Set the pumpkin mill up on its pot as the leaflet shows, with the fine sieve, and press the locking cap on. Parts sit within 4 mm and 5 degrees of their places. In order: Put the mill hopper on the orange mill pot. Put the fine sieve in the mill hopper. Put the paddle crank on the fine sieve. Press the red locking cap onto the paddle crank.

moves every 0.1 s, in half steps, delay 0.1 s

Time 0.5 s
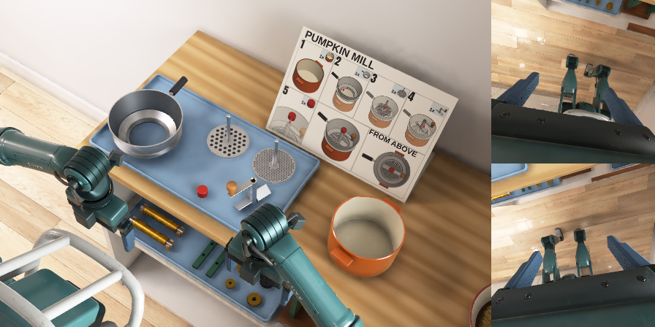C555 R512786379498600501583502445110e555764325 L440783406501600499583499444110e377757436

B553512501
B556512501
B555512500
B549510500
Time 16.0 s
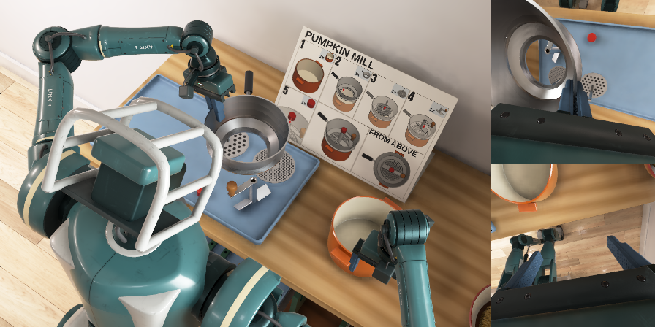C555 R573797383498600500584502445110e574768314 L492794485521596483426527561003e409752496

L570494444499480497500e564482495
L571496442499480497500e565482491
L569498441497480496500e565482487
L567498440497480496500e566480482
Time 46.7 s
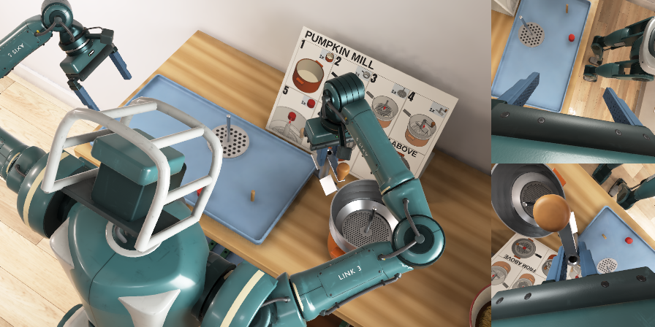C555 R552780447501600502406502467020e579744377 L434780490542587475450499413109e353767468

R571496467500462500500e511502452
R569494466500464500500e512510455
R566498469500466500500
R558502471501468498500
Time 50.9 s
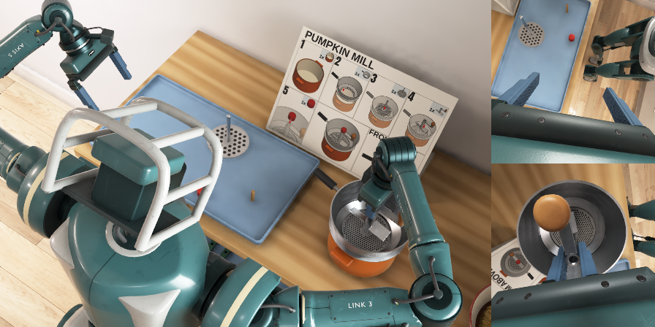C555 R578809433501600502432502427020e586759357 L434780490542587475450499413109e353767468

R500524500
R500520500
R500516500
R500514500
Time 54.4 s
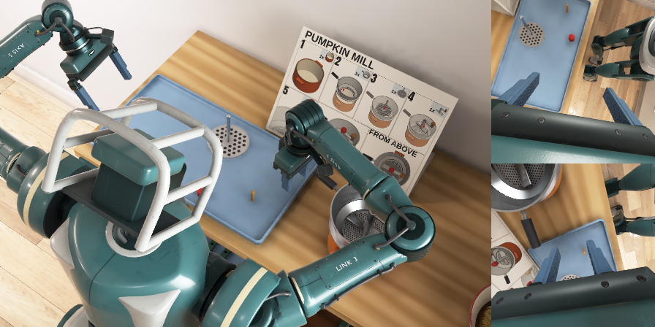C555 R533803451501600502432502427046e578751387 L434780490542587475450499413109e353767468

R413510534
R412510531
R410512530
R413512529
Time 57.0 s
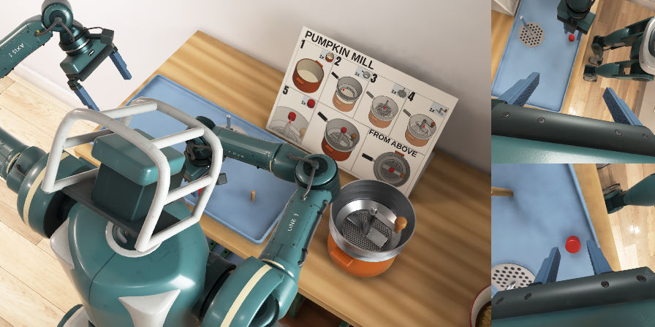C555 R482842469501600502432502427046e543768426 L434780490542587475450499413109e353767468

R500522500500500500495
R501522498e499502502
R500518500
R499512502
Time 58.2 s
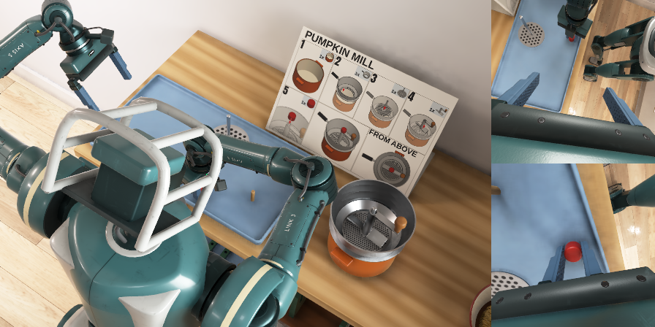C555 R482848470501600502432502427027e541770427 L434780490542587475450499413109e353767468

hold
R500494500
R500486500
R500472500
R503460499
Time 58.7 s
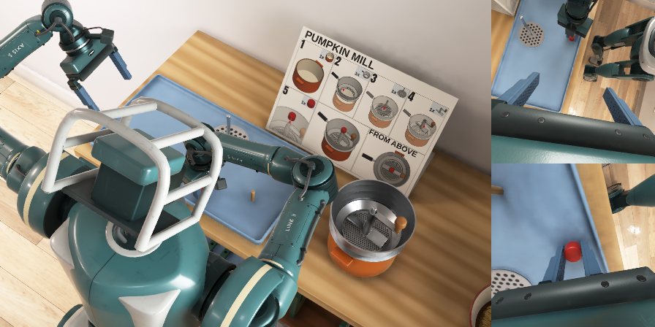C555 R482846469501600502432502427027e542770427 L434780490542587475450499413109e353767468

R506444497
R513434493
R523424490
R531418487
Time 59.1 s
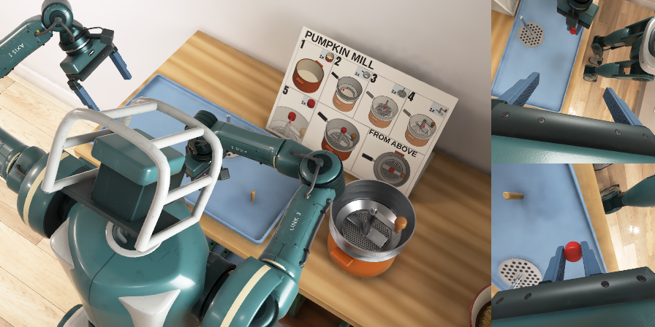C555 R484833469501600502432502427027e544763425 L434780490542587475450499413109e353767468

R535418484
R536422483
R539424486
R542426488
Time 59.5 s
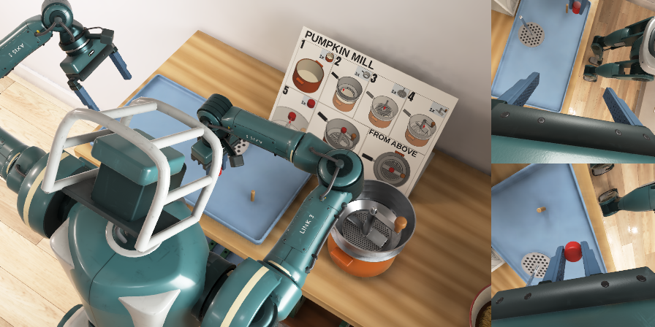C555 R492816465501600502432502427027e551754419 L434780490542587475450499413109e353767468

R551434484
R561444478
R570456473
R574468471
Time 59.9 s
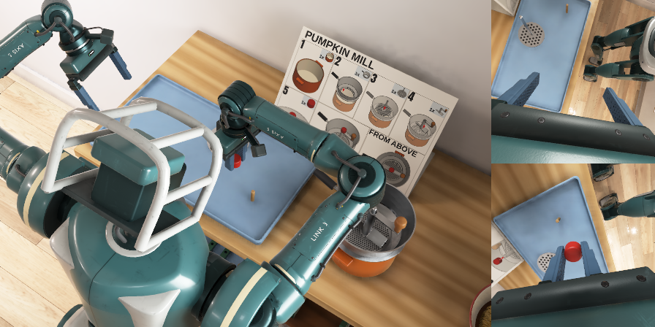C555 R502803462501600502432502427027e559748411 L434780490542587475450499413109e353767468

R578480471
R580488471500500500500
R583492471
R583494471
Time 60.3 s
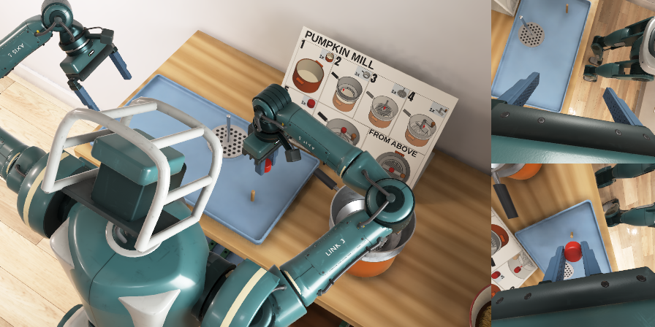C555 R520798455501600502432502427027e570747399 L434780490542587475450499413109e353767468

R585494470e536504435
R587494471e531502435
R586494472
R584494472
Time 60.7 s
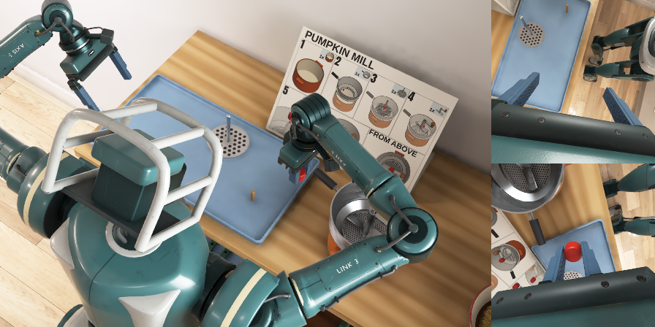C555 R539797448500600502432502427027e578749384 L434780490542587475450499413109e353767468

R585494470
R586494468
R587492471
R585492474
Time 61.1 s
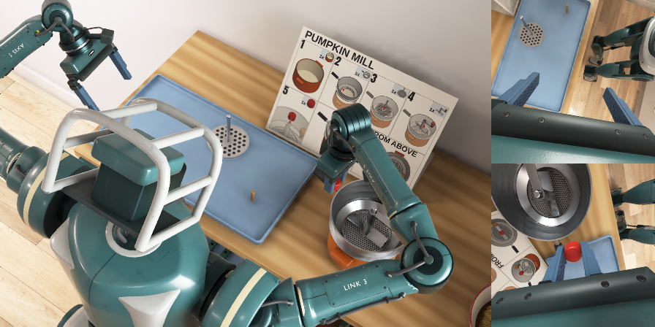C555 R558795441500600502432502427027e583752371 L434780490542587475450499413109e353767468

R579492473
R570498473
R559510477
R547524484
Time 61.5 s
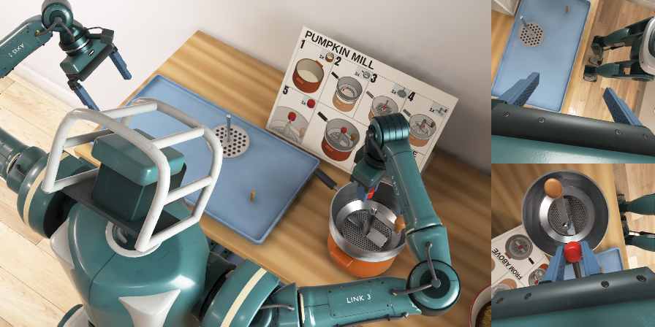C555 R574795436500600502432502427027e585754362 L434780490542587475450499413109e353767468

R529530492e502506483
R515530497
R505522498
R501514498
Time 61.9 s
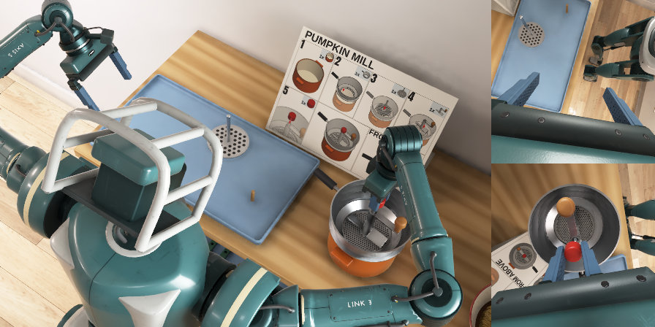C555 R579800434501600502432502427027e586756358 L434780490542587475450499413109e353767468

hold
R500502500
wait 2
R498502499
R496504498
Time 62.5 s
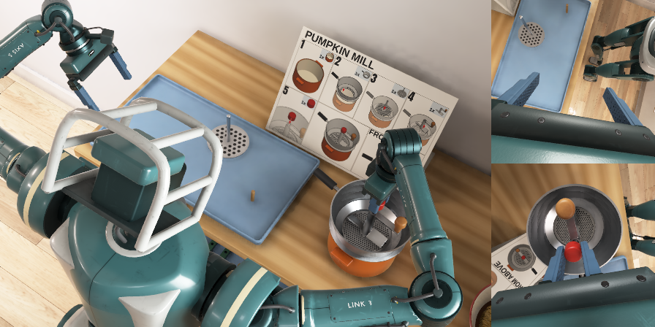C555 R580802434501600502432502427027e586757358 L434780490542587475450499413109e353767468

R495506497
R495506497
R496506498
R496504498
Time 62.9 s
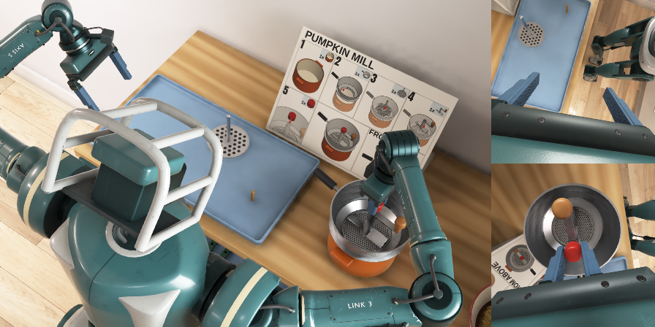C555 R579803433501600502432502427027e586758358 L434780490542587475450499413109e353767468

hold
hold
hold
R502500501
R501500503
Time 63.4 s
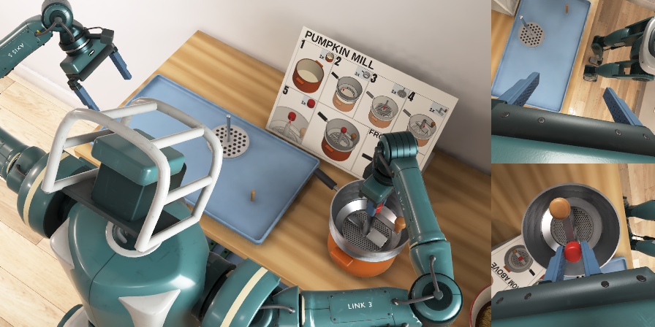C555 R578804433501600502432502427027e586758357 L434780490542587475450499413109e353767468

R501500503
R502500501
hold
R500502500
hold
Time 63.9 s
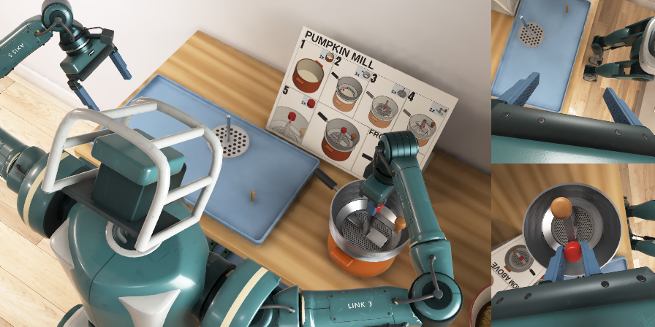C555 R578804433501600502432502427027e586758358 L434780490542587475450499413109e353767468

R498502499
hold
hold
hold
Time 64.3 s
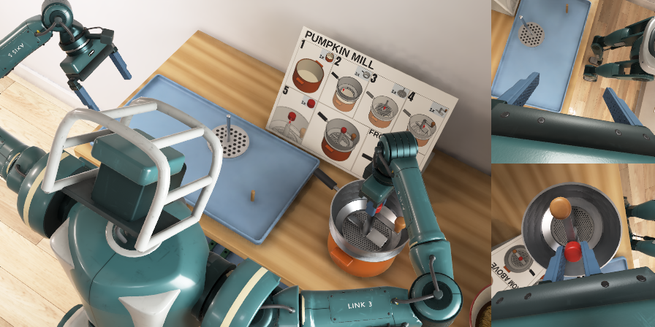C555 R578804433501600502432502427027e586758358 L434780490542587475450499413109e353767468

R502502501
hold
R503504499
R501504498
R501504498
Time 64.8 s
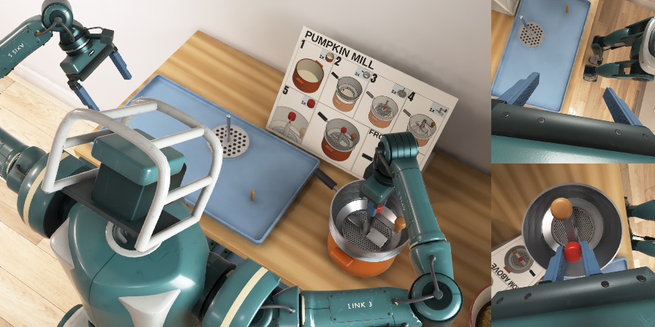C555 R579805433501600502432502427027e586758357 L434780490542587475450499413109e353767468

R500504500
R500506500
hold
R500504500
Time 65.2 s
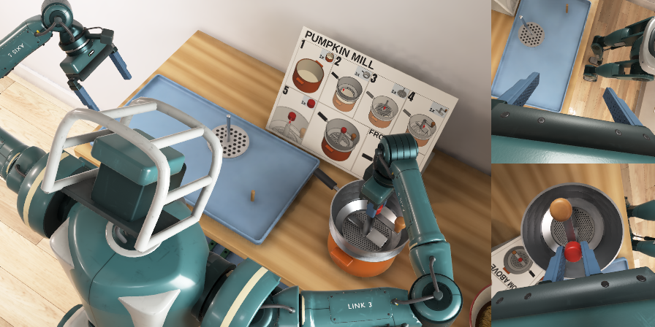C555 R579805433501600502432502427027e586758357 L434780490542587475450499413109e353767468

hold
R500500500
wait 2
R502502501
R502504501
R500506500
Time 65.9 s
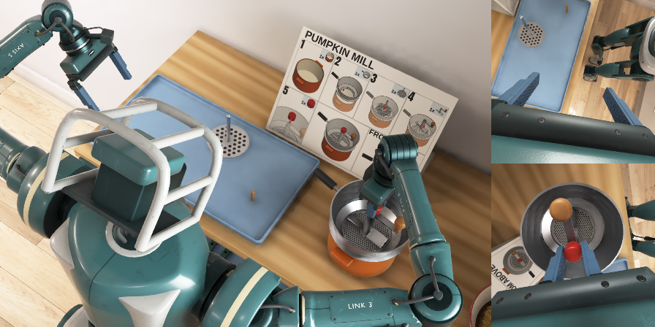C555 R579806433501600502432502427027e586759357 L434780490542587475450499413109e353767468

R500506500
R500506500
R500504500
R500504500
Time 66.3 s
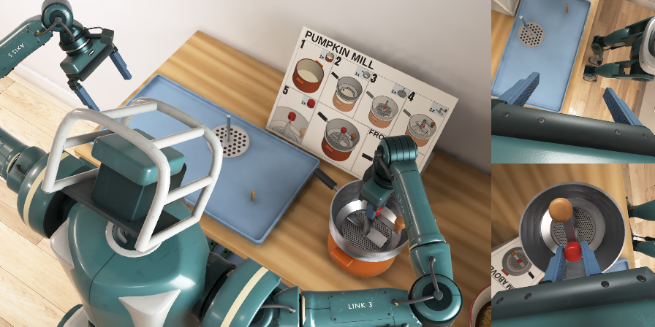C555 R579807433501600502432502427027e586759357 L434780490542587475450499413109e353767468

R500506500
R500508500
R500510500
hold
R500510500
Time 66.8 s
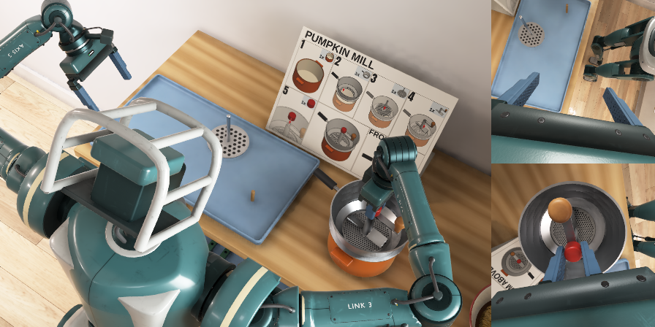C555 R579808433501600502432502427027e586759357 L434780490542587475450499413109e353767468

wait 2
R502508501
R502504501
R503500499
R503498499
R503496499
R500494500
hold
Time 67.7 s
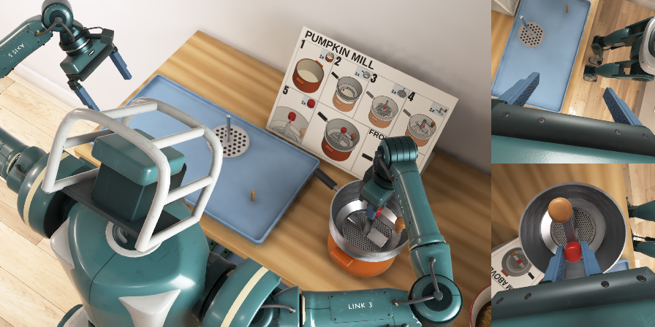C555 R579807433501600502432502427027e586759357 L434780490542587475450499413109e353767468

R497494501
hold
R500494500
R500496500
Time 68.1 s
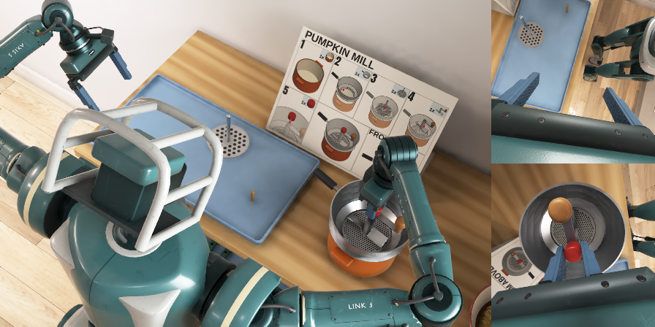C555 R579807433501600502432502427027e586759357 L434780490542587475450499413109e353767468

hold
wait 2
R500500500
R499502502
R501504503
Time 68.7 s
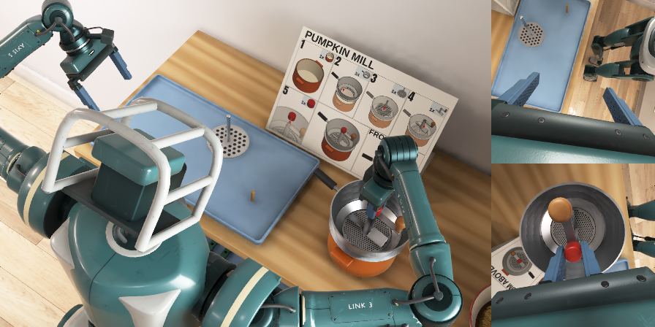C555 R579807433501600502432502427027e586759357 L434780490542587475450499413109e353767468

hold
hold
hold
R501500498500500500523
hold
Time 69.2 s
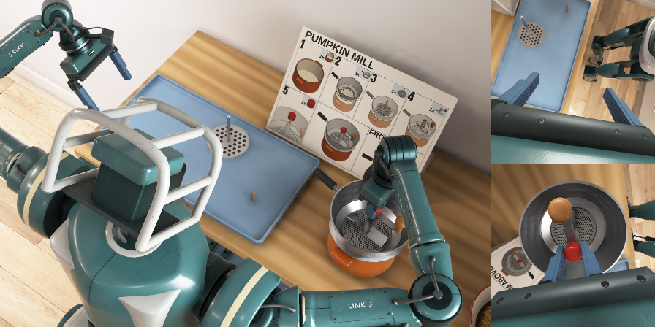C555 R579808434501600502432502427027e586759358 L434780490542587475450499413109e353767468

hold
hold
hold
hold
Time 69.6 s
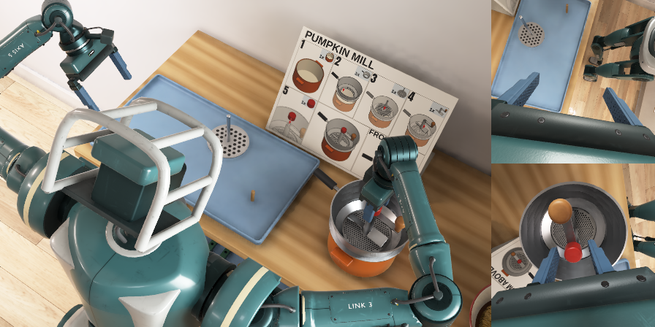C555 R579807433501600502432502427050e586759358 L434780490542587475450499413109e353767468

R500498500
R498492499
R497482501500500500505
R498472499
R498460499500500500510
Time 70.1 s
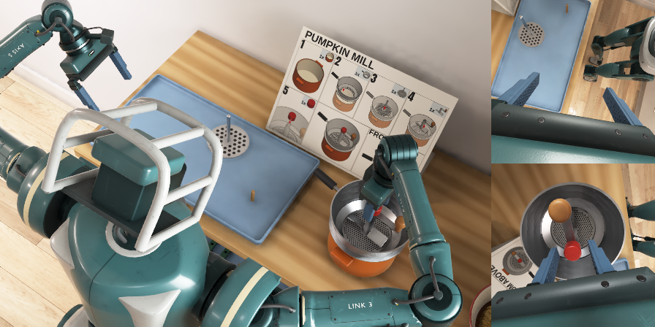C555 R579806433501600502432502427051e586759358 L434780490542587475450499413109e353767468

R494448499
R483442502500500500509
R470442507
R457448514500500500510
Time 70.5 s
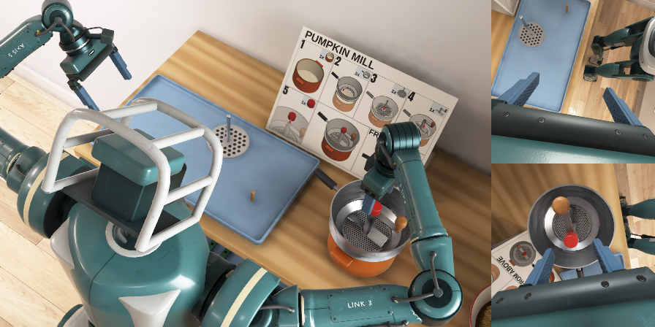C555 R577795433501600502432502427069e585755359 L434780490542587475450499413109e353767468

R443460518e491470531
R434472522500500500510e489470535
R432482523
R432486523499500502509
